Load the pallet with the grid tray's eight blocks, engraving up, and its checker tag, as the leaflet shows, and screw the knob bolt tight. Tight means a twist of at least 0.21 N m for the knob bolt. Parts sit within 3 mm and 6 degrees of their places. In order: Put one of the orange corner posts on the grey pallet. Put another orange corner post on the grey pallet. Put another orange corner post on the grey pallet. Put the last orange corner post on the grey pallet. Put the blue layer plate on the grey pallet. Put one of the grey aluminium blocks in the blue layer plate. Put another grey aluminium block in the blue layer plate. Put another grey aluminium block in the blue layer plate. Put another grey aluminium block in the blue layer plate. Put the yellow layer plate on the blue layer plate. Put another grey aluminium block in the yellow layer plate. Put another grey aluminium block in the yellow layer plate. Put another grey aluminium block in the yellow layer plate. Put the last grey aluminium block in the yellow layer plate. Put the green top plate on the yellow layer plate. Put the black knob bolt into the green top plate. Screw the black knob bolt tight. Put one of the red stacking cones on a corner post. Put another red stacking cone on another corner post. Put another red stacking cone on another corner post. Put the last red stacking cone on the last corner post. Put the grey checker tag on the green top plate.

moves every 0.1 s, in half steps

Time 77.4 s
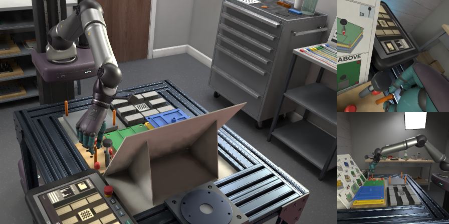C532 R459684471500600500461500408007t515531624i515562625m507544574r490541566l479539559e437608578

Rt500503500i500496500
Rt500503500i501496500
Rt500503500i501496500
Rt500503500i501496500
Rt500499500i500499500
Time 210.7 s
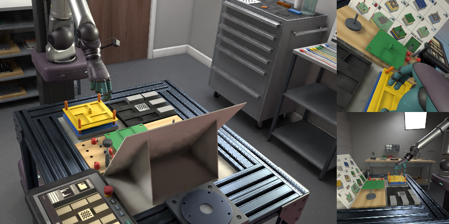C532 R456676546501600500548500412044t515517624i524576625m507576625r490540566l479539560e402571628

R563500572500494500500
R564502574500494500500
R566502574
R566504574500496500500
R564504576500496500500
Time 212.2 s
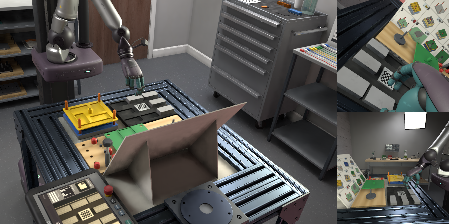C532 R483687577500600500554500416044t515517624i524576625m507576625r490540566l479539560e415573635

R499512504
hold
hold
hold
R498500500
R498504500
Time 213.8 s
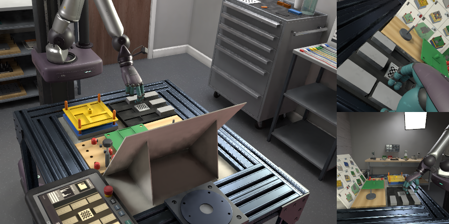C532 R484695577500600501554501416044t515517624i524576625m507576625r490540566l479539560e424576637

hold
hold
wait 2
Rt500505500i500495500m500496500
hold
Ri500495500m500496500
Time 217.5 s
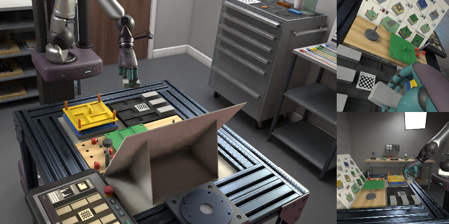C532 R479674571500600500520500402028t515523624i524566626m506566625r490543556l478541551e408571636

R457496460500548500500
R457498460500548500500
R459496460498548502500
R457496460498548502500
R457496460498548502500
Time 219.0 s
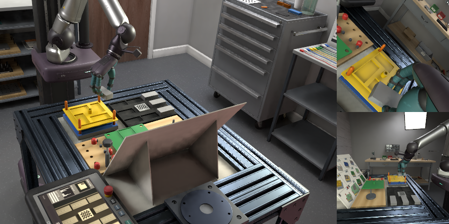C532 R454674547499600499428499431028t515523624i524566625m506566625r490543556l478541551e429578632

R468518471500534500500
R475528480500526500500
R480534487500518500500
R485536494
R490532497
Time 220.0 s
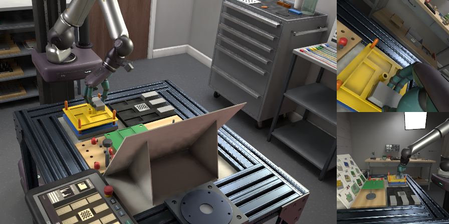C532 R449683542498600500417499445028t515523624i524566625m506566625r490543556l478541551e438583626

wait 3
R498500500
R498502500
R498504500
Ri498484494m500487495
hold
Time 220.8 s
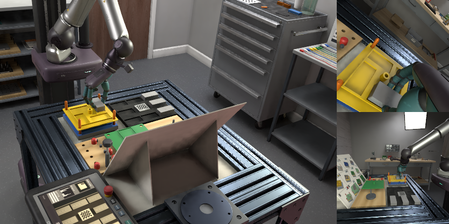C532 R449684542498600500417499445028t515523624i524566625m506566625r490543556l478541551e439584626

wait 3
R498498502
hold
R498500502
R498502502
R498504502
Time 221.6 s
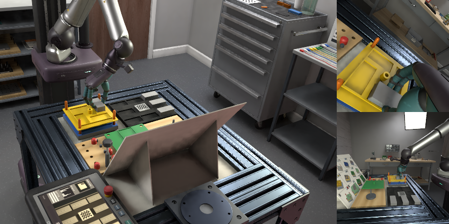C532 R449685542498600500417499445028t515523624i524566625m507566625r490543556l478541551e439584626

R498504502
R498504502
R498504502
R498504502
hold
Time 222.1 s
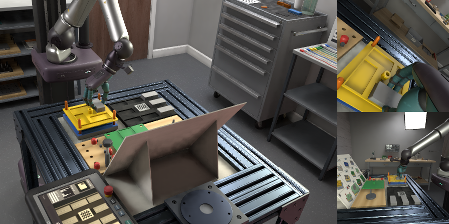C532 R449686542498600500417499445028t515523624i524566625m507566626r490543556l478541551e440584626

R498502500
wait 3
R498500500t502515497i499492498m500493498
Rt501500500i500499500m500499500
Rt500498500i500502500m500502500
Rt500496500i500504500m500504500
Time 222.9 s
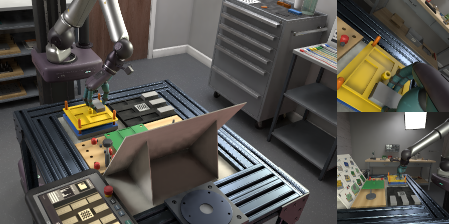C532 R449686542498600500417499445032t515521624i524567625m507567626r490543556l478541551e440584626

Rt500493500i500509500m500511500r500499502l500499501
Ri500509500m499510499r500500504l501497503
Rt500498500i500506500m499506499r500499503l500498505
Rr500498506l500499503
Rt500502500m500499500r500498505l500500502
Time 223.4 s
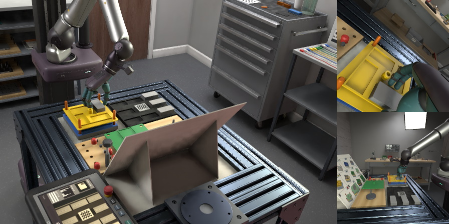C532 R449686542498600500417499445047t515515624i524576625m506577625r490542560l478539555e440584626

Rr500500503l501500502
Rr500500502
Rr500500502
Rl500500502
hold
Rr500500501l500500502
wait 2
R498494502
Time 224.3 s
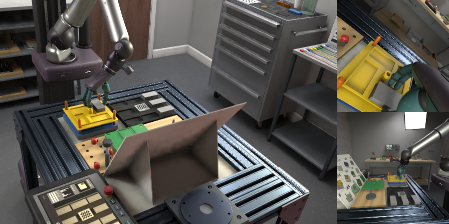C532 R449686542498600500417499445045t515517624i524576625m506577625r490541566l479539559e440584626

R498492500
R498486500
R498480498
R496472499
R498466502
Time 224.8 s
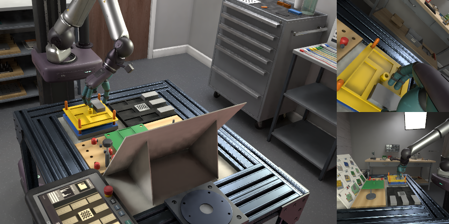C532 R449683542498600500417499445045t515517624i524576625m506577625r490541566l479539559e439584626

R501462506500496500500
R508462511500490500500
R520468519500480500500
R529474526500472500500
R537484536500464500500
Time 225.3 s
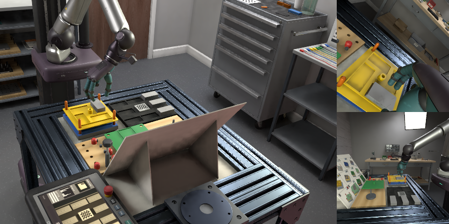C532 R452677544498600500422498438045t515517624i524576625m506577625r490541566l479539559e433580629

R545492541500458498500
R548498545500454498500
R550502546500452498500
R550502547500450500500
R550500547500450500500
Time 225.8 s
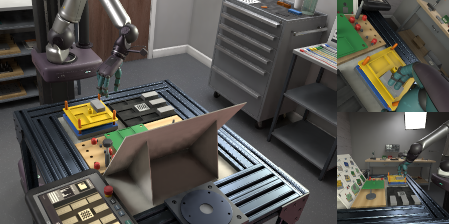C532 R462676553499600499445499417045t515517624i524576625m506577625r490541566l479539559e426577634

R551500550500450500500
R551500552500452500500
R551500552500452498500
R551500552500450498500
R548500549500452498500
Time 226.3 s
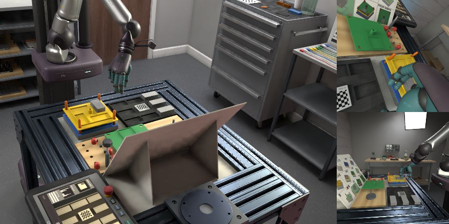C532 R473676563499600499476499403045t515517624i524576625m506577625r490541566l479539559e420574637

R548500549502450500500
R548500547502452500500
R548500545500452500500
R548500543500452498500
R548500545500450498500
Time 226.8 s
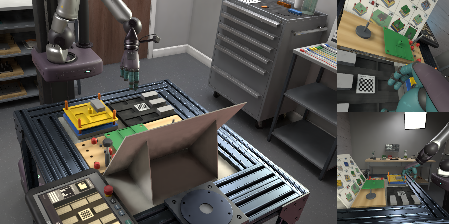C532 R483677572499600499510499400045t515517624i524576625m506577625r490541566l479539559e416573637

R548498547500450498500
R548498547500452500500
R548500547500454500500
R544506545500458498500
R537514538502464498500
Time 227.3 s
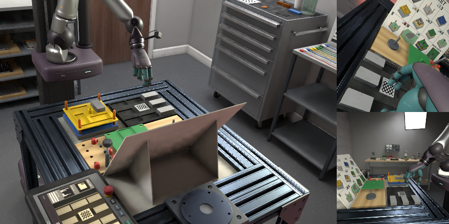C532 R493677581500600499542500409045t515517624i524576625m506577625r490541566l479539559e415573637

R532524531502472498500
R525534522500482500500
R520544519500490500500
R514546514
R510542512
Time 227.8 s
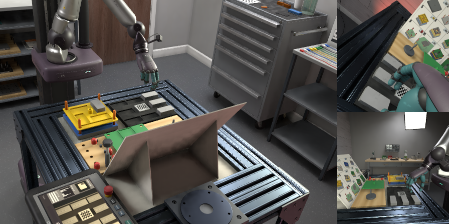C532 R498684586499600500553500415045t515517624i524576625m506577625r490541566l479539559e421575637

R507530507
R505520507
hold
R500504502
hold
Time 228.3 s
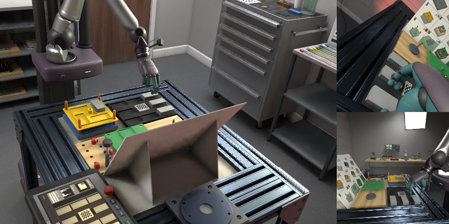C532 R500689587500600500554500416045t515517624i524576625m506577625r490541566l479539559e425576639

hold
R498500500
R498504500
R496508497
R496512497
R496516497
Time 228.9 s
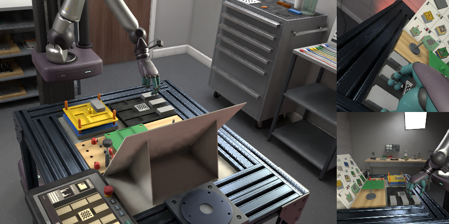C532 R500690587500600500553500416045t515517624i524576625m506577625r490541566l479539559e426577639

R496520499500500498500
R496522499
R496522499
R498520500
R498518500
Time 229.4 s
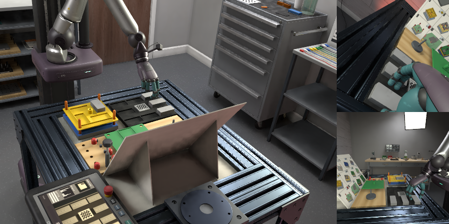C532 R500694587500600500554500416045t515517624i524576625m506577625r490541566l479539559e430579640

R498512500
R498510500
hold
hold
hold
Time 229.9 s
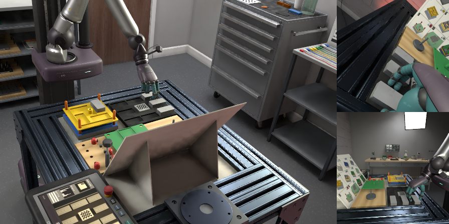C532 R500696587500600500554500416044t515517624i524576625m506575625r490541566l479539559e432580641

hold
Rt500505500i500495500m500496500
hold
Rt500505500i500495500m500496500
Rt500505500i500495500m500496500
Rt500504500i500495500m500496500
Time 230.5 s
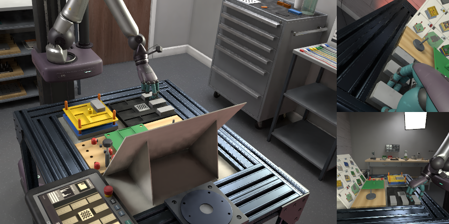C532 R500696587500600500553500415035t515521624i524571625m506571625r490541566l479539559e432580641

Rt500505500i500495500m500496500
Rt501500500i499500500m500496500
Rt501507499i499497499m500498499
Rt502518496i499492498m500494498r500500497l500501498
Rt502528491i498487496m500489495l501500497
Rt502529490i498486496m499488495r500500497
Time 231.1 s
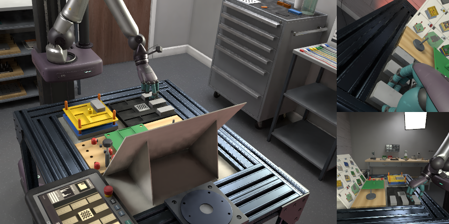C532 R500696587500600500553500416029t515524624i524568625m507568625r490541564l479539557e432580641

Ri498485496m499486495r500500497l501500498
Rr500500497l500500498
Ri499484496l500500498
Rr500500497l500500498
hold
Ri498485495r500501497l500501498
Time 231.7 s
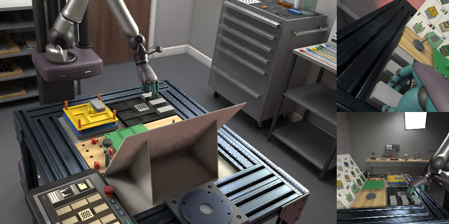C532 R500696587501600500553500415028t515524624i524567626m506567625r490540559l479539554e432580641

R498498502
hold
R498494500t503529491i498486496r499501498l500501499
R498488500
R498482500
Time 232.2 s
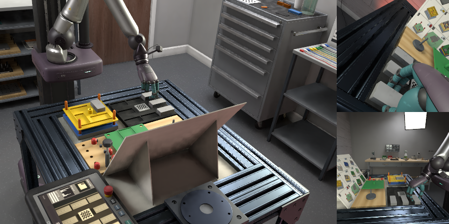C532 R500696587500600500553500415028t515524624i524567625m506567625r490542557l478541552e432579641

R498476502
R500470502
R498460502r500501499l500501499
R496450499
R494440497
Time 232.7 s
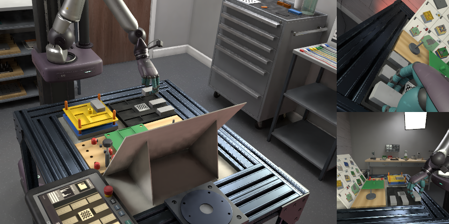C532 R500689587501600500553500415028t515524624i524567625m506567625r490543556l478542551e426577639

R493434495
R487430490
R478436485
R467444475
R452456465
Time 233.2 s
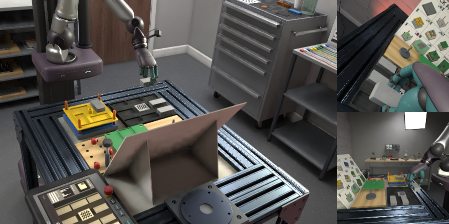C532 R496676584501600500553500415028t515524624i524567625m506567625r490543556l478542551e415573636

R441470457
R432482450
R425492445
R422496440
R418498440
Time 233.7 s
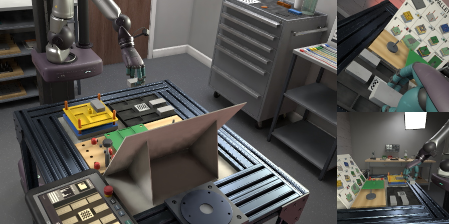C532 R483674573501600500554500416028t515524624i524567625m506567625r490543556l478542551e405571634

R417496442
R417496442
R417496442
R418498440498500498500
R418498440
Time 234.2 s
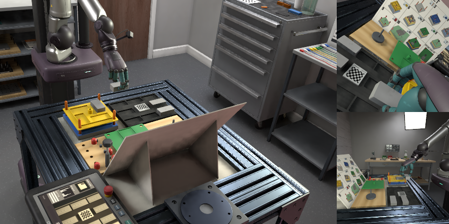C532 R468673562501600500554500416028t515524624i524567625m506567625r490543556l478542551e398570633

R418500438
R420498438
R420500438
R418500438
R418498438
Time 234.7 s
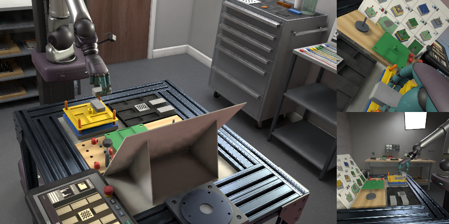C532 R452674550502600500553499415028t515524624i524567625m506567625r490543556l478542551e397570632

R418500440
R421502444
R426508451
R435516460
R452526471
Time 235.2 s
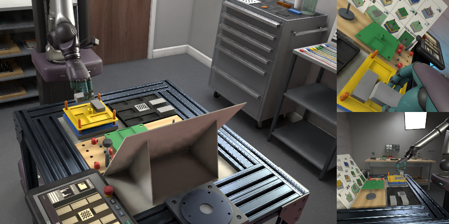C532 R436675539502600500553499416028t515524624i524567625m506567625r490543556l478542551e399570628

R469534479
R483538490
R491536495
R494530497
R496518499
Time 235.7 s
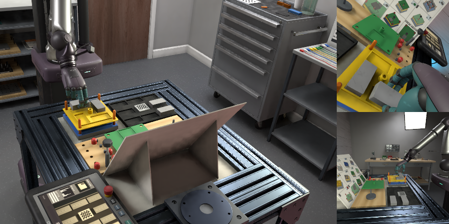C532 R433683536501600500554499416028t515524624i524567625m506567625r490543556l478542551e402571622

R498510502500500498500
hold
hold
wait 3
R500498500
R500498502500498498500
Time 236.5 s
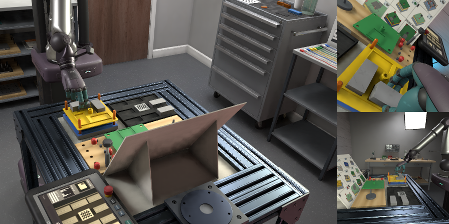C532 R433684536502600500554499416028t515524624i524567625m506567625r490543556l478542551e402572621

hold
R500500502501498496500
hold
R500500502500498498500
R498500502498498498500
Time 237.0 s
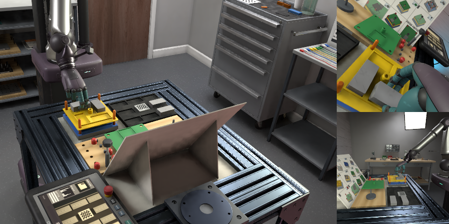C532 R434684537504600500555498416028t515524624i524567625m506567625r490543556l478542551e402572620

hold
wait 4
R498498502
hold
hold
R498500502
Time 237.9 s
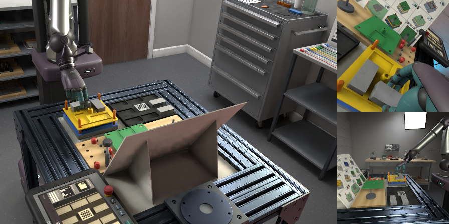C532 R434684537505600499555497417028t515524624i524567625m506567625r490543556l478542551e401572620

R498502502
R498504502
R498504502
R498506502
hold
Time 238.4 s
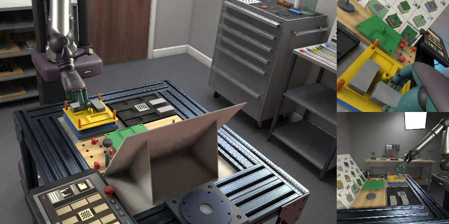C532 R434685537505600499555497417028t515524624i524567625m506567625r490543556l478542551e402572619

R498504502
hold
R498504502
hold
hold
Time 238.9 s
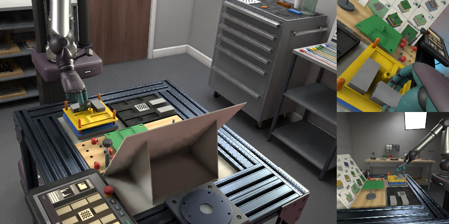C532 R434686537505600499555497417028t515524624i524567626m506567625r490543556l478542551e402572619

hold
hold
R500498502
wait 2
R498498500
hold
R496498499
R496500499
